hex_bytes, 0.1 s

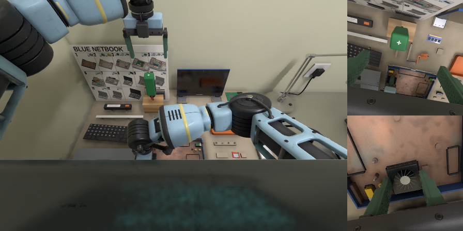R -100 569 189, 0 100 0, 0 0 -100, 45. L -90 274 473, 0 100 0, 100 0 0, 110. Base. Head 0 54. Camera 1417, 0 81 58, 100 0 0

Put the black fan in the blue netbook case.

8048067FF8067FA7FA775800800800800800800000800800800800800
